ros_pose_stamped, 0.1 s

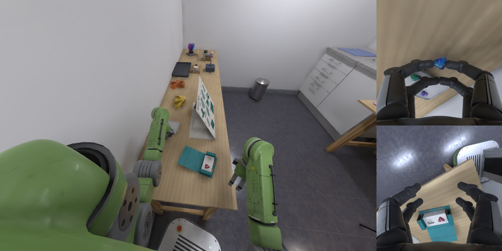R 419 -93 97, 0 0 -100, -98 18 0, 72, tips 18 -44 146, 18 44 146, -18 44 147, -18 -44 147. L 536 413 27, 14 14 -98, -73 69 -1, 18, tips 18 17 131, 18 -17 131, -18 -6 130, -18 6 130. Base. Head 24 47. Camera 105 34 731, 62 28 -74, 41 -91 0
right_pose: {position: {x: 0.4191, y: -0.0932, z: 0.0970}, orientation: {x: 0.639, y: -0.769, z: 0.001, w: 0.001}}
right_gripper: {position: 0.0722}
right_thumb: {thumb_x: 0.0184, thumb_y: -0.0438, thumb_z: 0.1462}
right_index: {index_x: 0.0184, index_y: 0.0444, index_z: 0.1464}
right_middle: {middle_x: -0.0184, middle_y: 0.0441, middle_z: 0.1467}
right_ring: {ring_x: -0.0184, ring_y: -0.0444, ring_z: 0.1466}
left_pose: {position: {x: 0.5356, y: 0.4126, z: 0.0267}, orientation: {x: -0.394, y: 0.914, z: 0.037, w: 0.093}}
left_gripper: {position: 0.0183}
left_thumb: {thumb_x: 0.0185, thumb_y: 0.0172, thumb_z: 0.1306}
left_index: {index_x: 0.0184, index_y: -0.0171, index_z: 0.1305}
left_middle: {middle_x: -0.0184, middle_y: -0.0065, middle_z: 0.1301}
left_ring: {ring_x: -0.0184, ring_y: 0.0064, ring_z: 0.1301}
base: {forward: 0.0000, left: 0.0000, turn_left: 0.000}
head: {pan: 0.424, tilt: 0.824}

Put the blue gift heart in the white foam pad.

right_pose: {position: {x: 0.4193, y: -0.0935, z: 0.0969}, orientation: {x: 0.639, y: -0.769, z: 0.001, w: 0.000}}
right_gripper: {position: 0.0724}
right_thumb: {thumb_x: 0.0184, thumb_y: -0.0444, thumb_z: 0.1462}
right_index: {index_x: 0.0184, index_y: 0.0447, index_z: 0.1464}
right_middle: {middle_x: -0.0184, middle_y: 0.0446, middle_z: 0.1467}
right_ring: {ring_x: -0.0184, ring_y: -0.0446, ring_z: 0.1466}
left_pose: {position: {x: 0.5255, y: 0.3865, z: 0.0358}, orientation: {x: -0.453, y: 0.885, z: 0.038, w: 0.095}}
left_gripper: {position: 0.0038}
left_thumb: {thumb_x: 0.0185, thumb_y: 0.0149, thumb_z: 0.1295}
left_index: {index_x: 0.0184, index_y: -0.0129, index_z: 0.1286}
left_middle: {middle_x: -0.0184, middle_y: -0.0046, middle_z: 0.1286}
left_ring: {ring_x: -0.0184, ring_y: 0.0045, ring_z: 0.1285}
